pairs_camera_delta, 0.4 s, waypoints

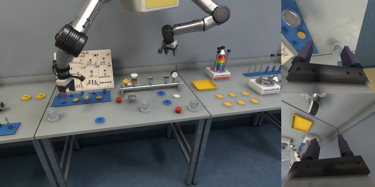R 215 -292 1337, 24 59 77, -83 -28 48, 53. L -428 -5 1111, 1 85 52, -19 51 -84, 80. Base. Camera 732, -1 -85 -52

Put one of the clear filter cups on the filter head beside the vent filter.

R: position x=+0 y=+0 z=+0 | L: position x=-93 y=+72 z=-16 rotation rx=-0.1 ry=-0.6 rz=-0.4 | base forward=+0 left=+0 turn_left=+0.0
